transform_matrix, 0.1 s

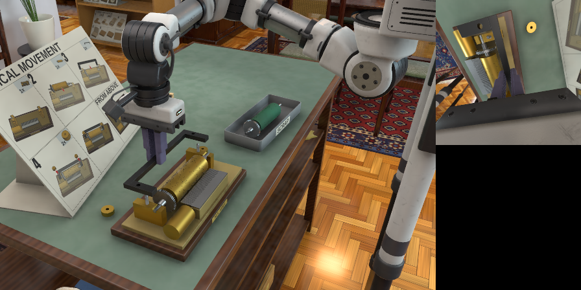R 572 335 963, 0 0 -100, 100 2 0, 11. Base. Camera 172 869 1391, 38 -76 -52, -89 -45 0
matrix: -0.021 1.000 0.000 0.572 1.000 0.021 0.003 0.335 0.003 0.000 -1.000 0.963; gripper: 0.011
base: 0.000 0.000 0.000

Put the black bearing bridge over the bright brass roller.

matrix: -0.020 1.000 0.000 0.572 1.000 0.020 0.003 0.330 0.003 0.000 -1.000 0.958; gripper: 0.000
